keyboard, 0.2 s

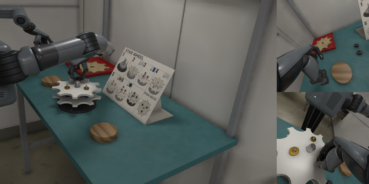R -271 547 1335, 1 100 -2, -93 0 -36, 24, tips 17 26 123, 25 67 125, 6 66 124, -14 43 56. L -514 471 1537, 12 99 -7, -53 1 -85, 21, tips 17 -21 107, 26 -72 109, 6 -44 75, -13 -41 66. Base. Camera 1539, 4 41 91, 100 -9 0

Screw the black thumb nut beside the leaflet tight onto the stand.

R> e1 x15
